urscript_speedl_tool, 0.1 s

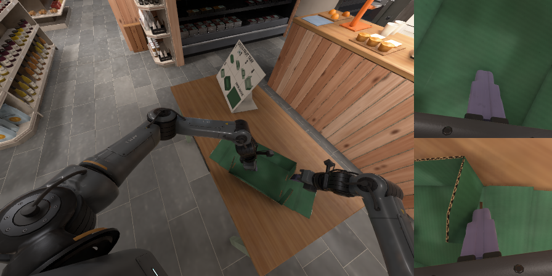R 420 667 201, -18 91 38, 87 33 -36, 0. L 243 686 254, 41 90 -12, -28 0 -96, 0. Base. Camera 706, 0 84 54, 100 0 0

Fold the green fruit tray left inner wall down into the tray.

speedl(in_tool([-0.071, 0.168, -0.081, -0.49, 0.14, 0.05]), a=5) # right
rq_move(254) # right
speedl(in_tool([0.000, 0.000, 0.000, 0.00, 0.00, 0.00]), a=5) # left
rq_move(252) # left
set_base([0.000, 0.000, 0.00])
